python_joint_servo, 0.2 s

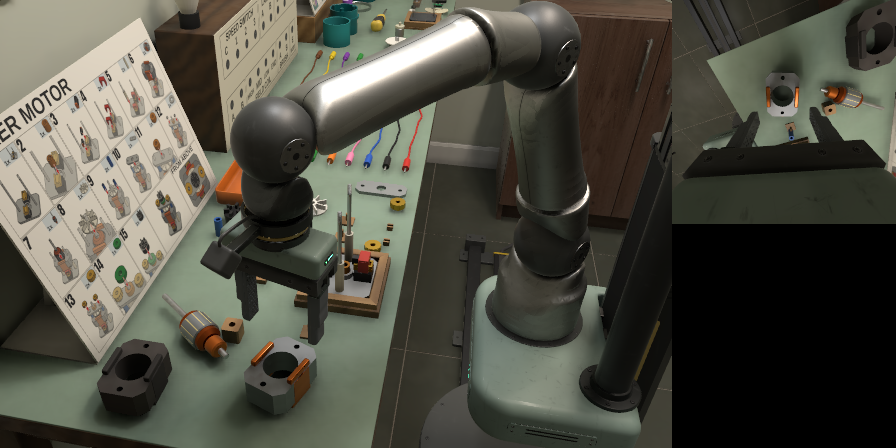R joints -52 17 -3 80 0 83 -27, 374 384 102, 2 -1 -100, 97 -24 2, 72. Torso joints 249. Camera 210 873 597, 17 -80 -58, -98 -20 0
arm.servo_j([-0.903, 0.292, -0.052, 1.402, -0.002, 1.441, -0.475])
arm.gripper.move(0.072)
torso.move(0.249)

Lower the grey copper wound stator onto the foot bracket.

arm.servo_j([-0.909, 0.328, -0.057, 1.414, 0.019, 1.404, -0.380])
